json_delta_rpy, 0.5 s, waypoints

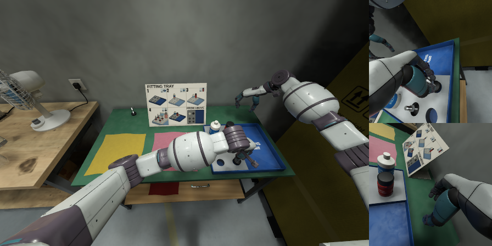R 794 -437 159, 0 1 -100, 61 79 0, 61, tips 21 17 153, 30 99 155, 6 99 155. L 470 -310 92, 0 0 -100, -55 84 0, 10, tips 21 -42 153, 34 -71 154, 8 -73 154. Base. Head -3 46. Camera 163 -4 680, 70 -3 -72, -5 -100 0

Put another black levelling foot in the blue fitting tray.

{"right": {"position": {"x": -0.7, "y": 1.0, "z": -1.1}, "thumb": {"thumb_x": 0.2, "thumb_y": 0.3, "thumb_z": 0.0}, "index": {"index_x": 0.0, "index_y": -0.1, "index_z": 0.0}, "middle": {"middle_x": -0.1, "middle_y": -0.4, "middle_z": -0.1}}, "left": {"position": {"x": 0.0, "y": 0.0, "z": -12.0}, "rotation": {"roll": 0.2, "pitch": -0.1, "yaw": 0.5}, "grip": 0.00, "thumb": {"thumb_x": 0.7, "thumb_y": -14.3, "thumb_z": -4.2}, "index": {"index_x": -2.5, "index_y": 7.8, "index_z": -2.8}, "middle": {"middle_x": 0.7, "middle_y": 6.5, "middle_z": -2.8}}, "base": {"forward": -0.1, "left": -0.1, "turn_left": 0.0}, "head": {"pan": -0.1, "tilt": 0.0}}
